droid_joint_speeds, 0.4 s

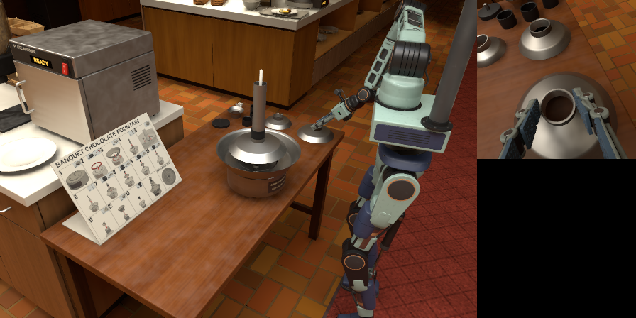R joints 91 74 16 117 -51 -36 -25, 319 -370 59, 69 -18 -71, -25 -97 0, 52. Torso joints 450. Base. Camera 151 1313 923, 27 -80 -54, -95 -33 1

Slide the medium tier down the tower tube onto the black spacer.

[0.00, -0.02, 0.00, 0.02, 0.00, 0.00, 0.00, 0.73, 0.000, 0.000, 0.000, 0.000]
